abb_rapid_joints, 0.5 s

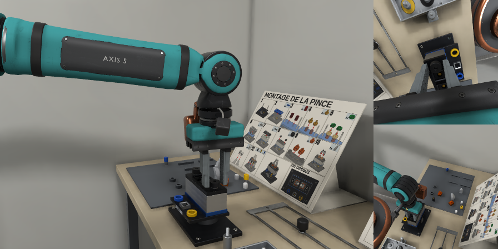R joints 17 -4 102 0 82 -93, 594 -165 123, 0 0 -100, -97 25 -1, 30. Camera 221 -653 364, 52 83 -19, 85 -53 -1
MoveAbsJ [17.2,-3.9,101.5,0.0,81.9,-92.7], vmax, fine, tool0;
g_MoveTo 30.3;

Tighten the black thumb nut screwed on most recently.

MoveAbsJ [17.1,-3.8,101.5,-0.1,82.0,-161.7], vmax, fine, tool0;
